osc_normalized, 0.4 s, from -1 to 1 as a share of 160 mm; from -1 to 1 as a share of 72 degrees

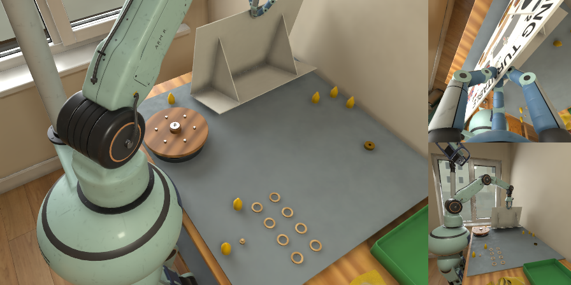R 572 290 295, -1 10 -99, 7 -99 -10, 0, tips 0 -13 144, 5 1 145, -5 0 145. Base. Camera -56 -487 844, 33 56 -76, 85 -53 -1

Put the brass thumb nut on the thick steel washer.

[0.006, -0.134, -0.037, 0.000, 0.000, 0.000, 0.81, 0.000, -0.038, 0.034, 0.042, 0.023, 0.056, -0.040, 0.024, 0.055, 0.000, 0.000, 0.000]
